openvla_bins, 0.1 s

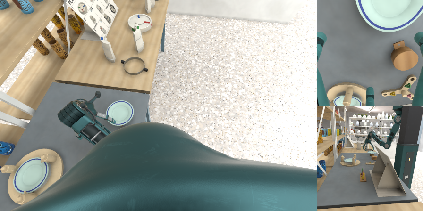R -307 76 694, -1 45 89, 48 78 -39, 148, tips 0 -91 149, 80 46 148, -79 46 148. Base. Camera 775, 0 -45 -89

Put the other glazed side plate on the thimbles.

145 117 134 128 133 138 255 128 127 127 128 128 128 128 128 128 128 128 128
